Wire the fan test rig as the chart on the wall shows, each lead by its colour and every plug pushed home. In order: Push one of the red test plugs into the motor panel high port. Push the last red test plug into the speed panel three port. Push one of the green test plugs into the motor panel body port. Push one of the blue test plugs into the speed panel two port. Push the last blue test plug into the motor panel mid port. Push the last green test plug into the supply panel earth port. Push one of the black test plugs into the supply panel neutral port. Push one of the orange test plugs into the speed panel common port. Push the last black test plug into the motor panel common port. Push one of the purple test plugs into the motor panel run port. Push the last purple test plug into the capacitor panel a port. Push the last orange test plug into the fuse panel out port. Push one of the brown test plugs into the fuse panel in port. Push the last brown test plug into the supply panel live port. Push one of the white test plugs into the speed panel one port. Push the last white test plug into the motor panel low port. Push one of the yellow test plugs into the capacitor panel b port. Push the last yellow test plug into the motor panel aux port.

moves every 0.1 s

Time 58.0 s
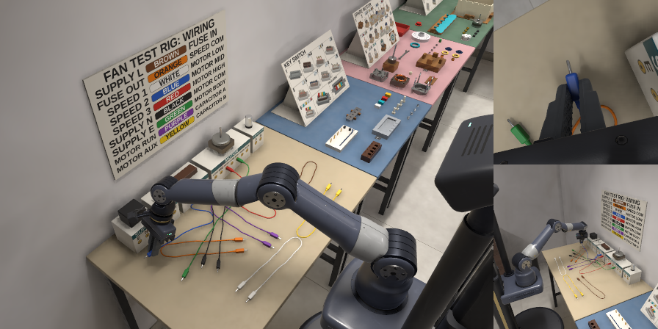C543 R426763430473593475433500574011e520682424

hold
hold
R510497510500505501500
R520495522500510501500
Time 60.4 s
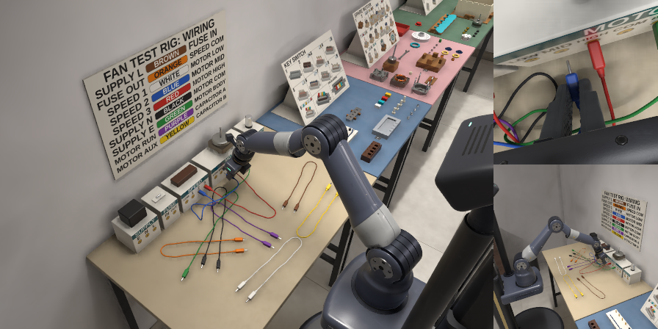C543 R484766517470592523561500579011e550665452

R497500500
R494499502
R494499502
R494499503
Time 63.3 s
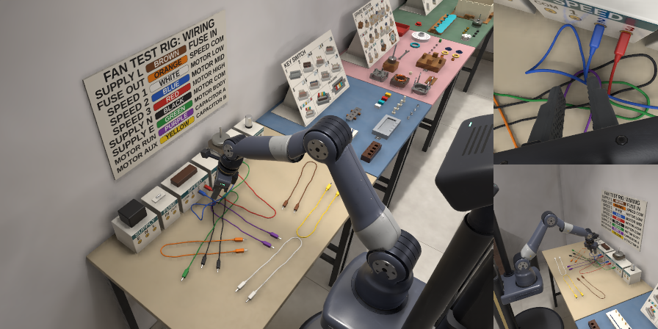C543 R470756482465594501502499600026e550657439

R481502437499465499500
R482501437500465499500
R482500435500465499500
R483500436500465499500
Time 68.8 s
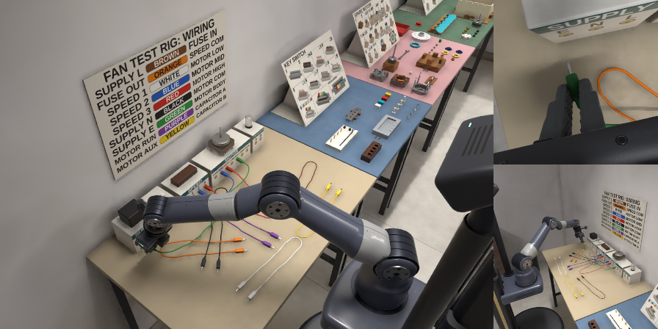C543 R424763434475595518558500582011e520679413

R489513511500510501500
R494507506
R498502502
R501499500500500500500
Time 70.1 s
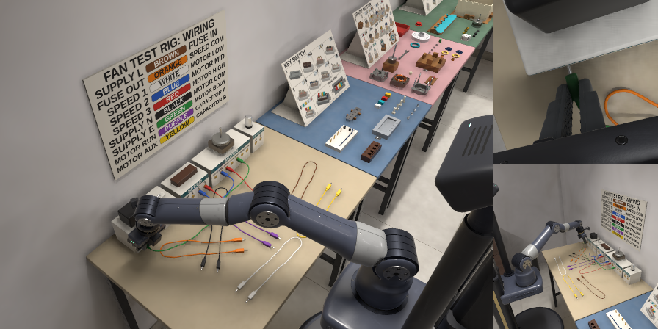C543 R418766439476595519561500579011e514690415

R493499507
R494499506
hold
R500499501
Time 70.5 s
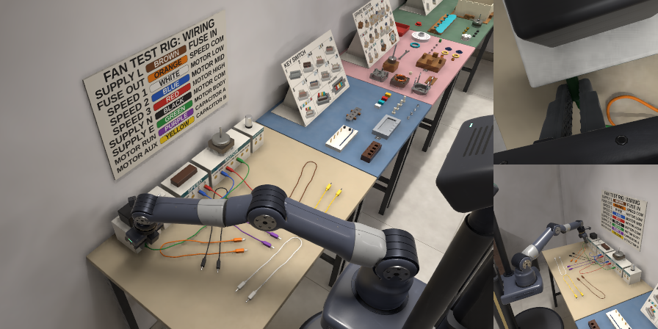C543 R417766440476595519561500579011e513694416

R503499500
R503499499
hold
R503499500
hold
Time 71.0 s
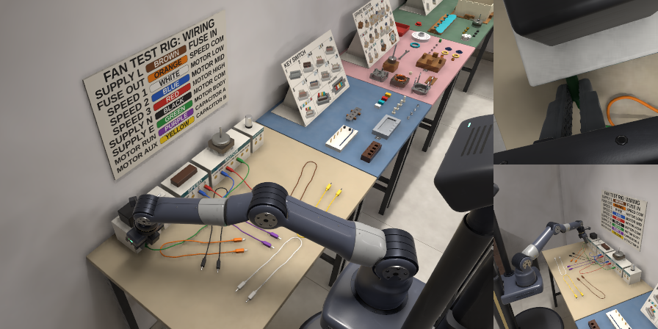C543 R417766440475595519561500579011e514691416

R503499500500500500515
hold
hold
hold
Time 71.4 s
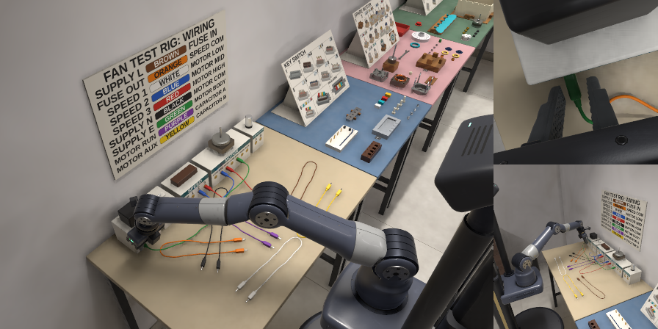C543 R418766440475595519561500579026e514691416

R502497499
R508487497
R516476495500496500500
R526474493500479500500
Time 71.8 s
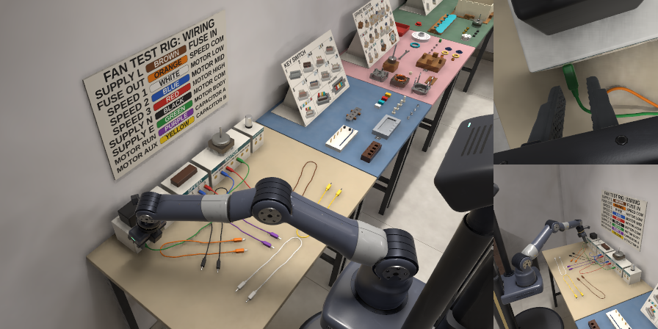C543 R421761439474595519559500581026e517684415

R535481492500461499500
R539488492500452500500
R539494492499449500500
R540499492500449499500
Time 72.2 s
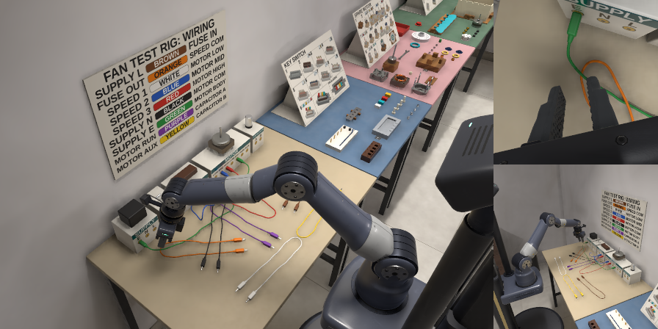C543 R436756435468595499497500600026e530666418

R542501491500448499500
R543502492500448500500
R542504493500449500500
R540509494500449499500
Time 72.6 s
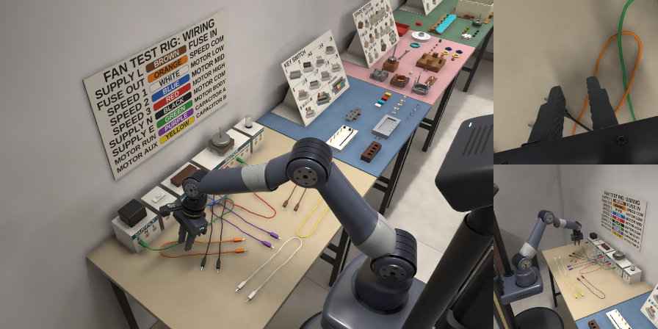C543 R454757431478595478429499570026e537660422

R536513496500452499500
R526519498500464500500
R516521499500477500500
R508513499500488499500
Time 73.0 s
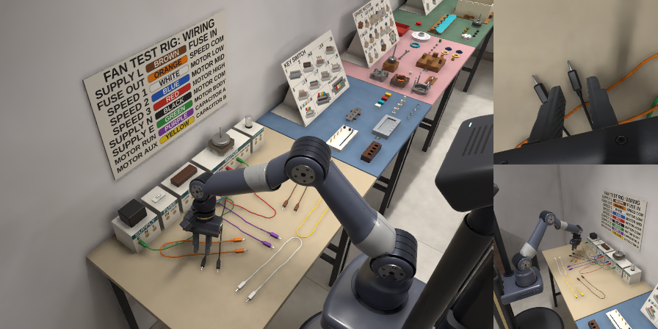C543 R465764430492595470403499523026e536662424

R503504500
hold
hold
R501510499
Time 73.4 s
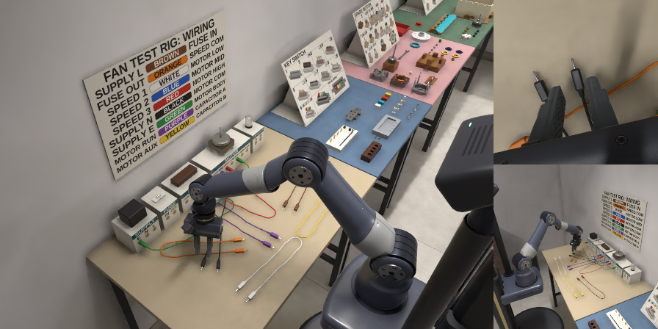C543 R465766430494595470402500519026e535663425

R500520498500501501500
R500523498
R500519499
R500511500
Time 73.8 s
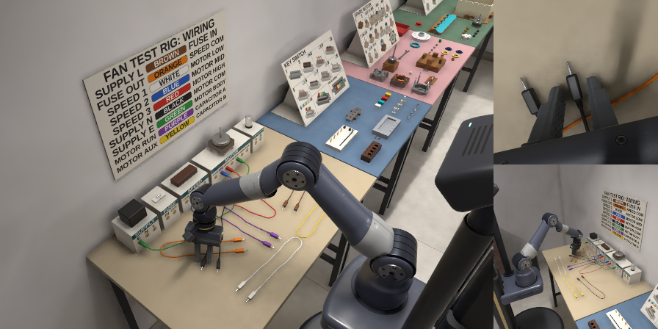C543 R465775429494595470402500520026e532667425

hold
hold
hold
R502499500500500500474
hold
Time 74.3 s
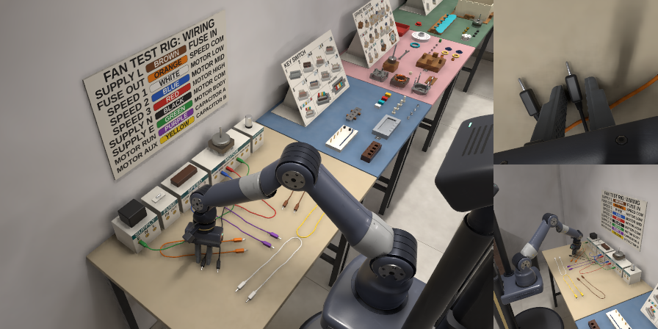C543 R465776430494595470402500520018e531667426

hold
hold
hold
hold
R500492500
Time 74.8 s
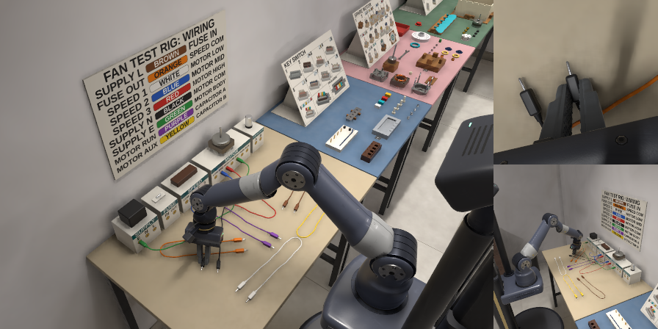C543 R465775430494595470402500520011e531667426

R498480501
R495471502
R492471504
R492478503
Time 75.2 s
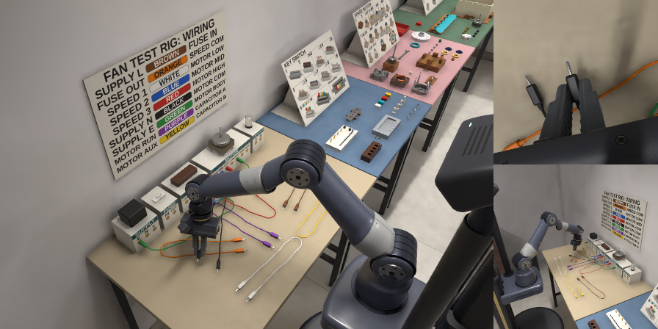C543 R463766430494595470402500520011e534664425

R497490502
hold
R501499500
hold
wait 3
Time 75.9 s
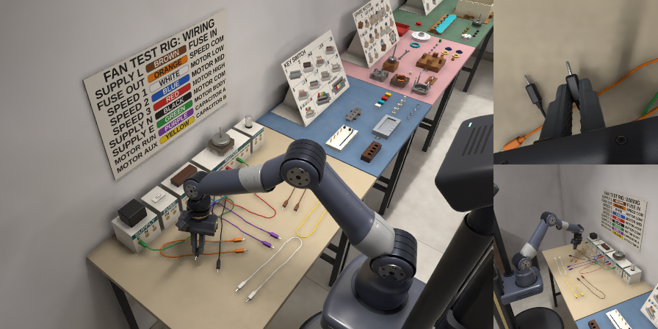C543 R461763431494595470402500520011e534664425

hold
R494496500499511500500
R486493500499523500500
R480490502499534501500
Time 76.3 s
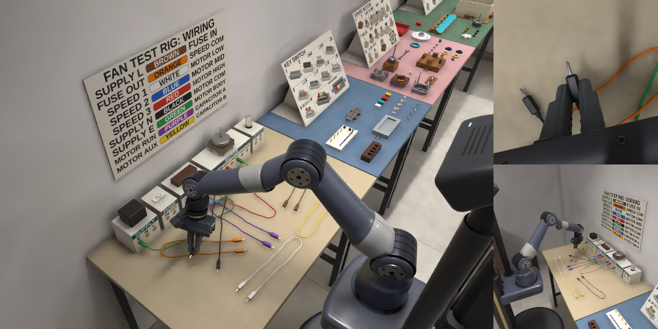C543 R457762431487595471409500541011e534664424

R475489503499544501500
R473489505499548501500
R473490505499549501500
R473493506499549502500
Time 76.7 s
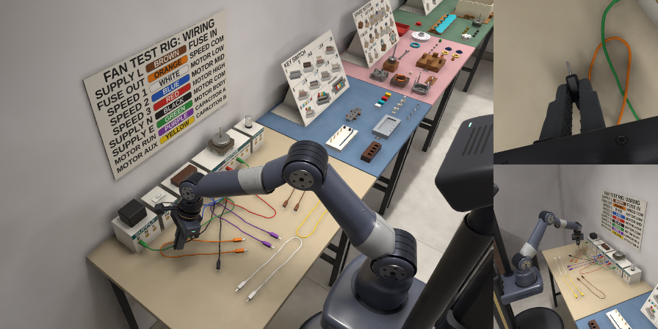C543 R445758433470594486459500591011e535662421

R473497507500549502500
R474503508500550502500
R477508510500549502500
R480511513500547502500
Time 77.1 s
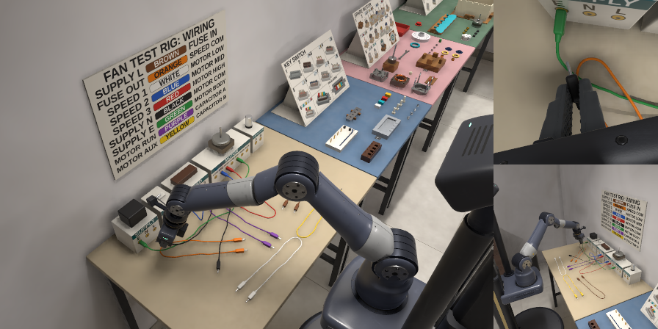C543 R434760437466593511531500595011e530666417

R482512514501543501500
R484513513501527501500
R485514512500513501500
R492508508
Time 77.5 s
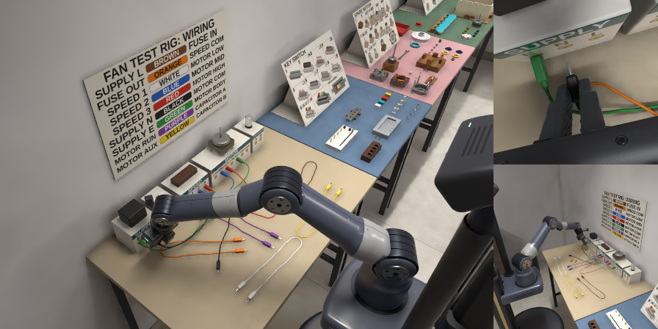C543 R427766442471593522561500579011e521677416

R499502503500501500500
hold
hold
R498499502
R496499504
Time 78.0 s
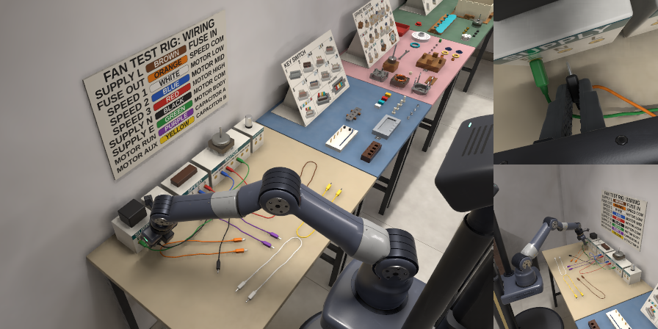C543 R426766443471593522561500579011e520679416

R496499505
R496499505
R495499506
R494499506
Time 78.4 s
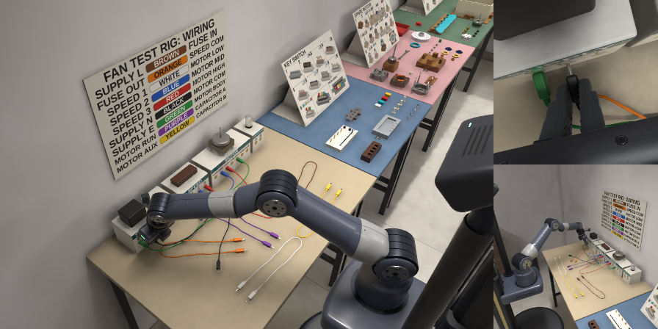C543 R424766445472593522561500579011e519682417

R493499507
R493499506
R493499506
hold
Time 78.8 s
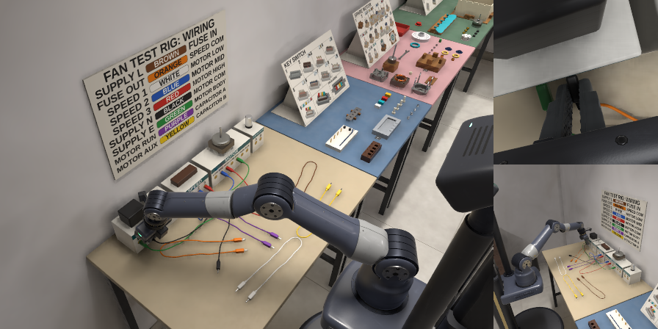C543 R422766446472594522561500579011e517686418

R499499501
R502499499
hold
R502499499
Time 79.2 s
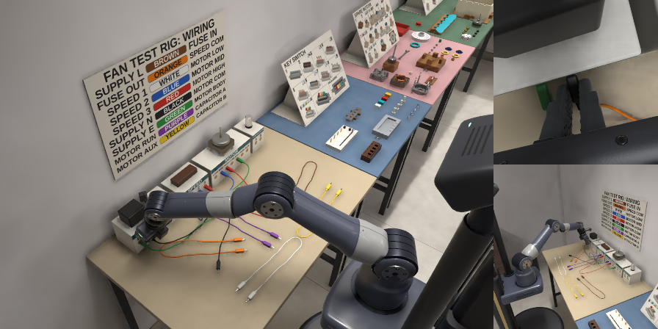C543 R422766446471593522561500579011e518684418

hold
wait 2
R502499499500500500515
hold
hold
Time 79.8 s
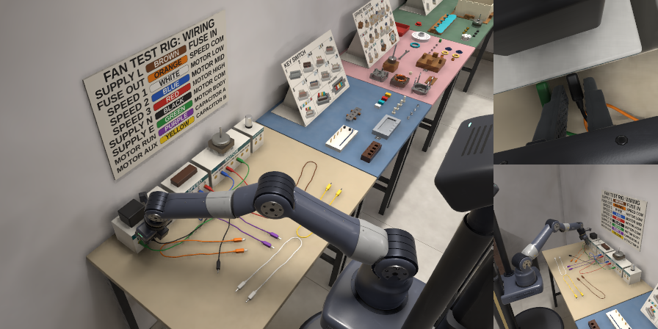C543 R422766446471593523561500579024e518684418

hold
R503497500
R508486499
R516475497500504500500
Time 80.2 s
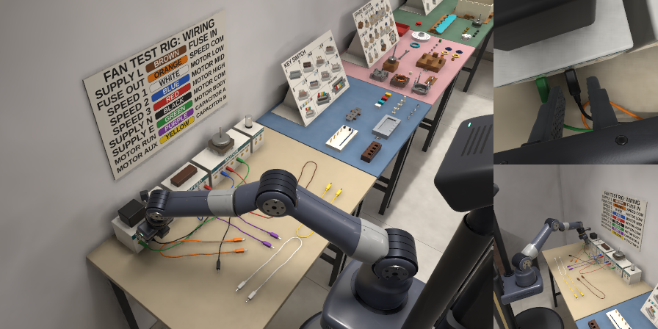C543 R424762446471593523562500579026e519682418

R531472499500521500500
R544479503500538500500
R550488506500547500500
R551497508500550500500
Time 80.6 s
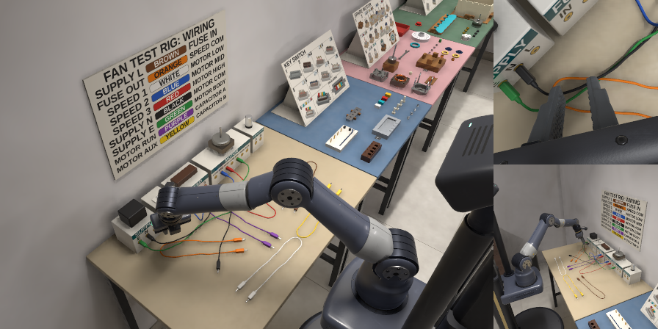C543 R442755447487593534594500534026e526670414

R553501508500552500500
R554502508500552500500
R552502508500551499500
R552502507500552499500
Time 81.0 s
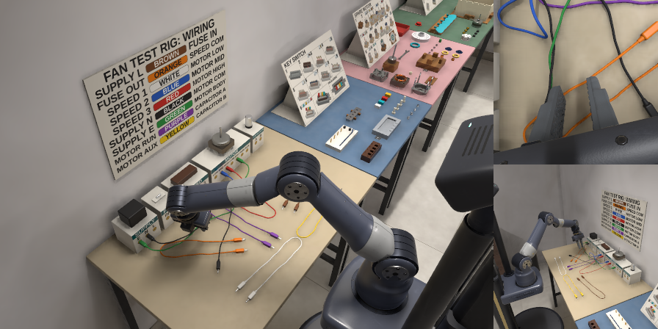C543 R464756450514593533591500459026e530665415

R552503504500552499500
R552505502500552499500
R547508501500549499500
R543513501500546499500
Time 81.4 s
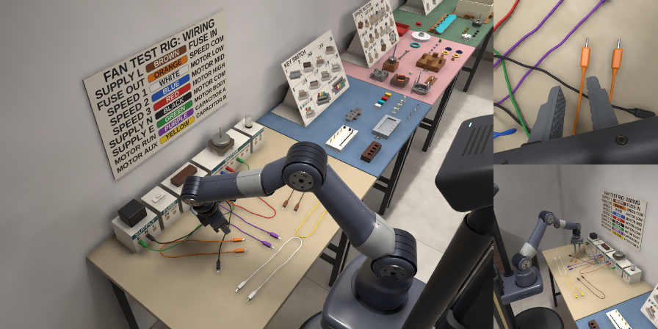C543 R485760451534593514539500408026e534662420

R532517501500536499500
R519519500500523500500
R509514499500512500500
hold
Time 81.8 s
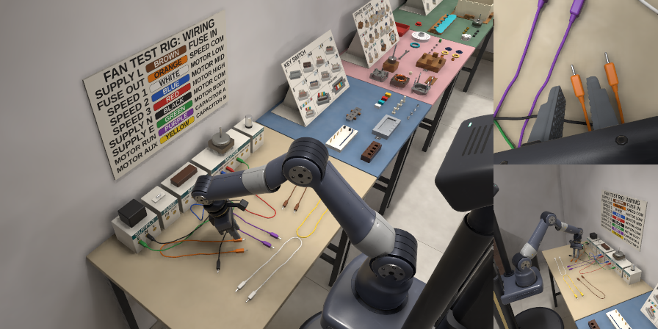C543 R492766451537593504509500400026e535663425

hold
hold
R500510501500499500503
R500520502
R500522502500500500496
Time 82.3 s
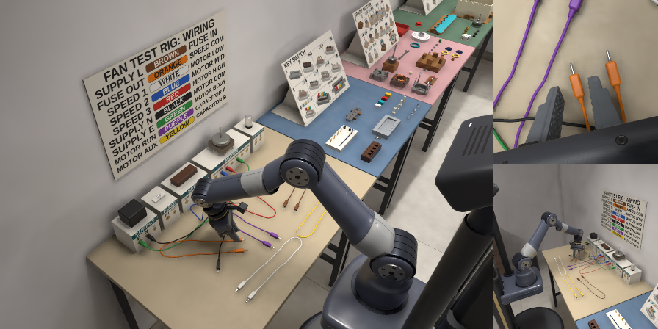C543 R491771451537593504510500401029e533665426

R500518501
R500510500
R501503500
hold
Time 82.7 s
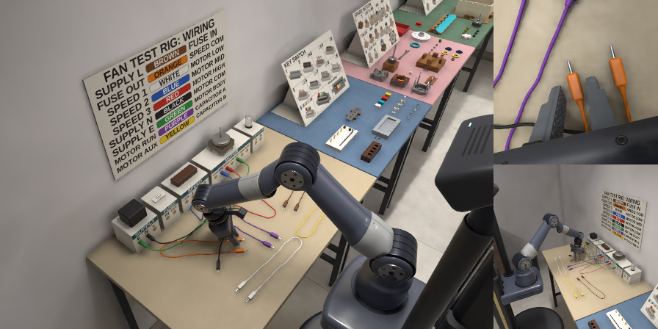C543 R491776451537593504510500401024e531668427

hold
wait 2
R501499500500500500476
hold
hold
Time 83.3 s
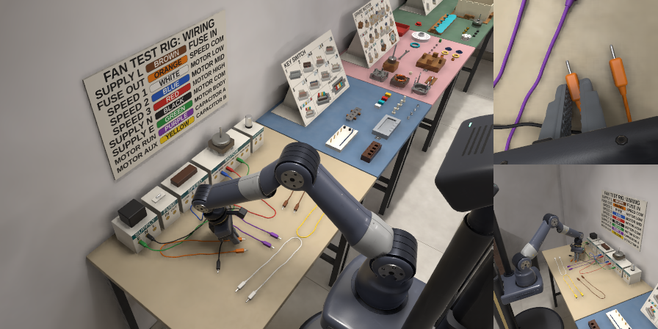C543 R491776451537593504510500401012e531668427

hold
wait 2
R501492501
R499480502
R496472504
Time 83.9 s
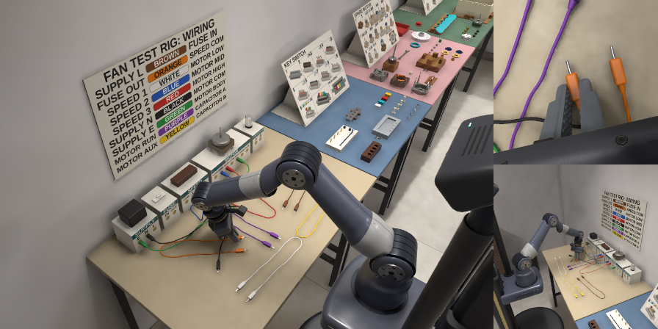C543 R491772452537593504510500401011e532666426

R493471506
R494478506
hold
R500497501
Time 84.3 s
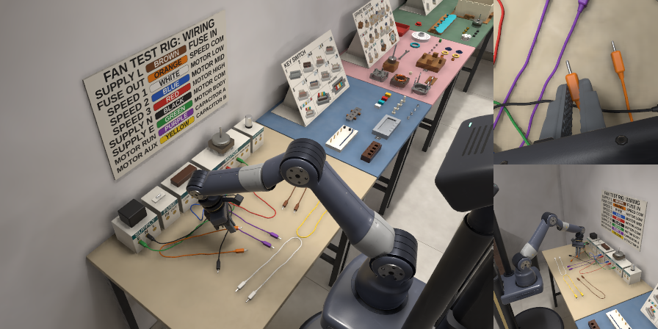C543 R488764454537593504510500401011e534665426

hold
hold
hold
R497497505500489500500
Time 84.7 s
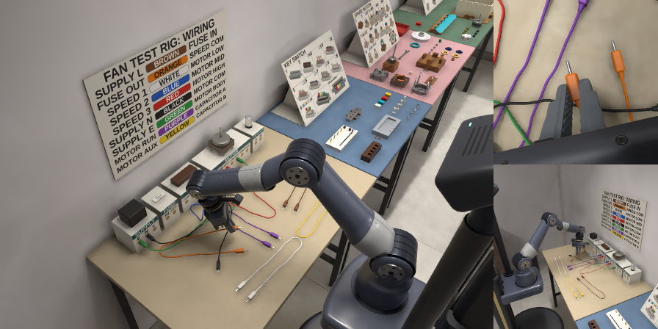C543 R488763454537593504512500401011e534665426

R492494510500478500500
R487491515500466500500
R484489518500457500500
R481489518500452500500
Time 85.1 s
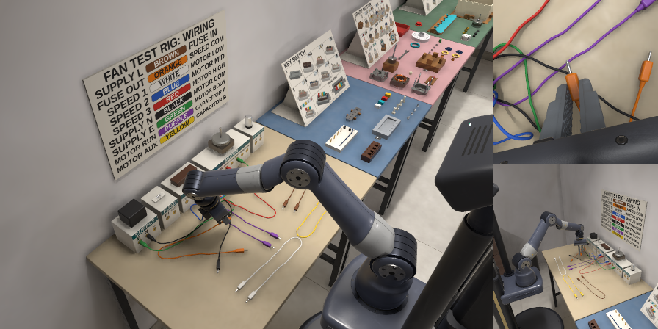C543 R481760461530593523562499422011e534664424

R481490518501452500500
R480491518501451500500
R479493517500451500500
R478497516500451501500
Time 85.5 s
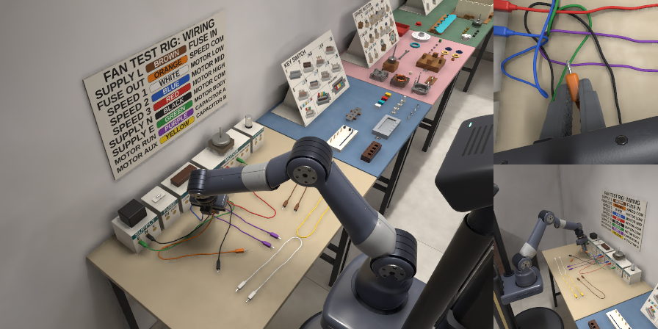C543 R472757468507592538599499484011e537660423

R478501516500452501500
R478504515501451501500
R479508514501452501500
R480510511500454500500
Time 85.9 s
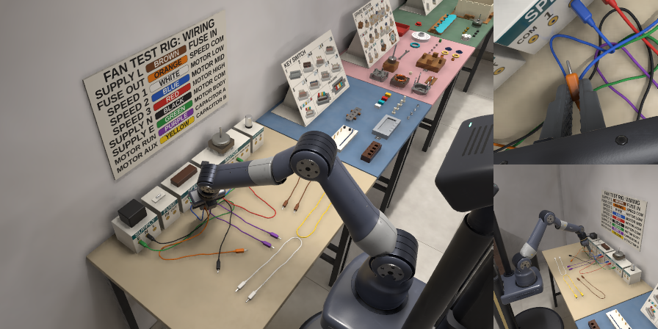C543 R462759474479592533584500554011e540659426

R482512510500459500500
R484513510500473501500
R487514511500487501500
R492509507
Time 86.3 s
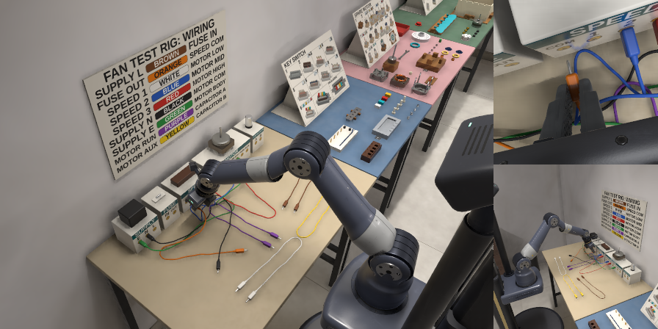C543 R455765478469592524562500579011e537664433

hold
hold
hold
R499500501
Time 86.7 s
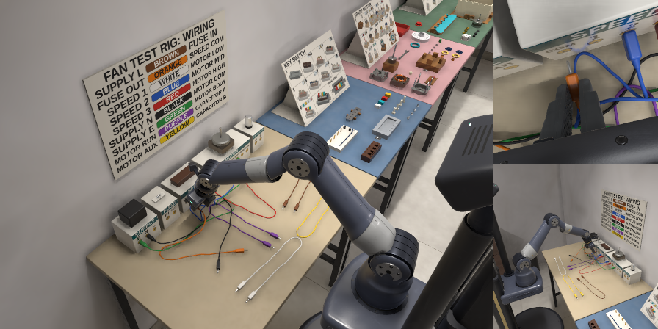C543 R455766479469592524561500579011e537665433

R497501503
R496501504
R495500505
R495499505
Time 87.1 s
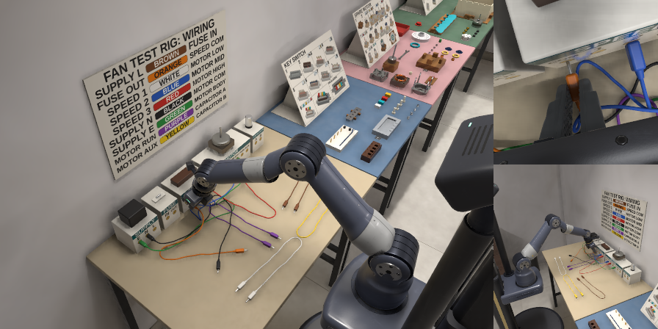C543 R452766481469592524562500579011e535667434

R494499505
R493500507
R493500507
R494500506
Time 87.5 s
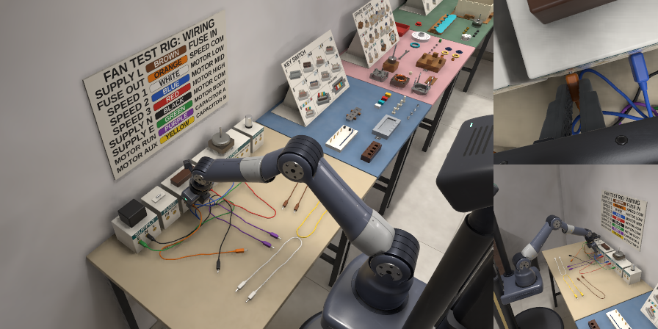C543 R450766483469592524561500579011e533670435

hold
R500500501
R503500499501500501500
R504500499
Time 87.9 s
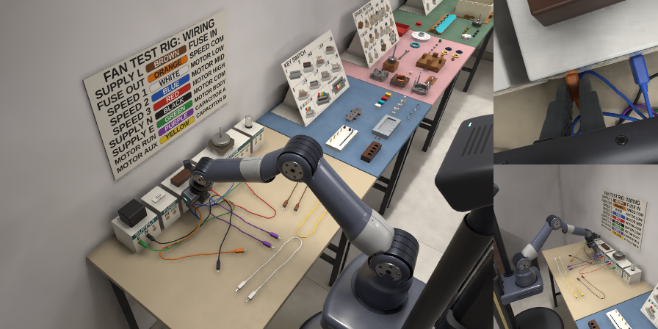C543 R450766483468592524561500579011e534669435

hold
hold
R503499499500500499515
hold
hold
